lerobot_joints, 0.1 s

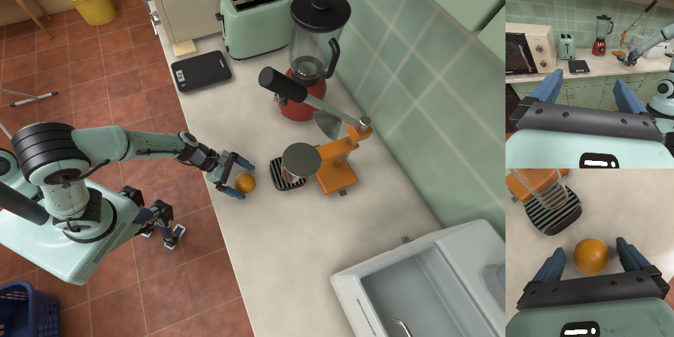R joints 54 0 22 127 78 -44 130, 225 -547 22, 10 -76 -65, -99 -14 0, 94. L joints -2 -23 -37 109 56 90 67, 237 278 299, 49 -86 -14, -87 -48 -9, 94. Torso joints 280. Camera -22 -705 753, 37 19 -91, 41 -91 -3
{"right_j1.pos": 53.8, "right_j2.pos": 0.1, "right_j3.pos": 21.6, "right_j4.pos": 127.4, "right_j5.pos": 78.2, "right_j6.pos": -43.7, "right_j7.pos": 130.0, "right_grip.pos": 100, "left_j1.pos": -1.9, "left_j2.pos": -22.5, "left_j3.pos": -36.5, "left_j4.pos": 108.6, "left_j5.pos": 56.0, "left_j6.pos": 89.6, "left_j7.pos": 66.5, "left_grip.pos": 100, "t1.pos": 280.4}

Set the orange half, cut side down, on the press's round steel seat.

{"right_j1.pos": 53.8, "right_j2.pos": 0.1, "right_j3.pos": 21.6, "right_j4.pos": 127.4, "right_j5.pos": 78.2, "right_j6.pos": -43.7, "right_j7.pos": 130.0, "right_grip.pos": 57, "left_j1.pos": -1.9, "left_j2.pos": -22.5, "left_j3.pos": -36.5, "left_j4.pos": 108.6, "left_j5.pos": 56.0, "left_j6.pos": 89.6, "left_j7.pos": 66.5, "left_grip.pos": 100, "t1.pos": 280.4}
